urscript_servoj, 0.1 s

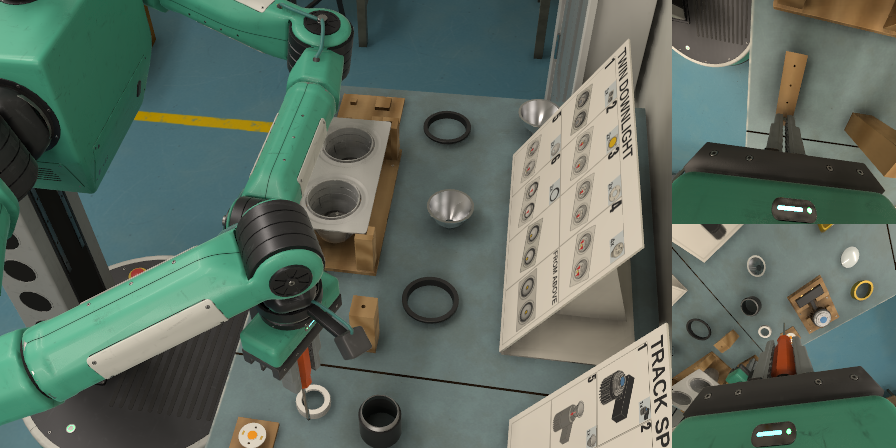R joints 106 69 -87 96 -82 107 -129, 551 -471 1063, 0 0 -100, -39 -92 0, 25. L joints 81 -16 -92 77 -99 89 4, 446 -252 835, 1 0 -100, 100 0 1, 5. Torso joints 557. Base. Camera 738 -957 1868, -18 65 -74, 98 19 -6
servoj([1.8423, 1.2040, -1.5097, 1.6695, -1.4381, 1.8693, -2.2490]) # right
rq_move(198) # right
servoj([1.4145, -0.2782, -1.6043, 1.3524, -1.7295, 1.5457, 0.0625]) # left
rq_move(244) # left
set_torso([0.557])
set_base([0.000, 0.000, 0.0000])

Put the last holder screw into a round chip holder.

rq_move(255) # right
servoj([1.4260, -0.2794, -1.5938, 1.3544, -1.7203, 1.5559, 0.0634]) # left
rq_move(242) # left
set_base([0.000, 0.000, -0.0002])
